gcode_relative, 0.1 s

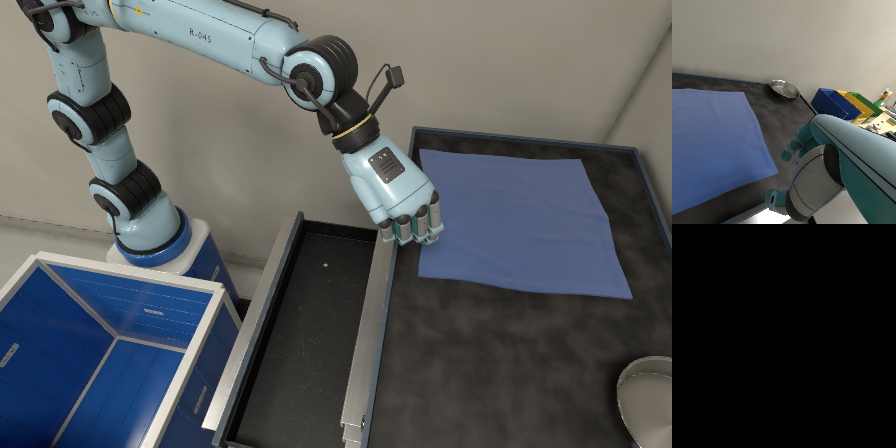R 78 -703 1050, 15 -15 -98, -68 -74 1, 29, tips 18 23 148, 18 88 149, 7 52 88, -12 47 79, -25 46 71. Camera -335 -696 1529, 62 17 -76, 22 -98 -4

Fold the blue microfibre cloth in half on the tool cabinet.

G91 G1 X-0.6 Y-9.9 Z-11.5 A0.1 B0.0 C-0.5 S29.0
